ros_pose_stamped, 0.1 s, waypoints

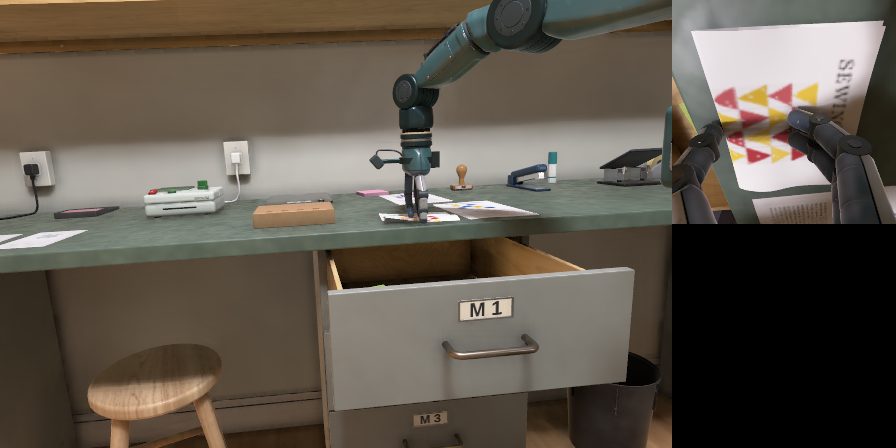R 574 308 200, 1 1 -100, 100 -5 1, 49, tips 0 -54 122, 10 9 123, -10 9 123. Camera -228 532 336, 98 -8 -18, -9 -99 -5
pose: {position: {x: 0.5735, y: 0.3084, z: 0.2004}, orientation: {x: 0.725, y: 0.688, z: 0.007, w: 0.003}}
gripper: {position: 0.0491}
thumb: {thumb_x: 0.0000, thumb_y: -0.0544, thumb_z: 0.1222}
index: {index_x: 0.0097, index_y: 0.0095, index_z: 0.1233}
middle: {middle_x: -0.0097, middle_y: 0.0089, middle_z: 0.1232}

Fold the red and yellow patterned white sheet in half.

pose: {position: {x: 0.5736, y: 0.3083, z: 0.1998}, orientation: {x: 0.722, y: 0.692, z: 0.006, w: 0.001}}
thumb: {thumb_x: 0.0000, thumb_y: -0.0541, thumb_z: 0.1225}
index: {index_x: 0.0097, index_y: 0.0099, index_z: 0.1235}
middle: {middle_x: -0.0097, middle_y: 0.0098, middle_z: 0.1239}
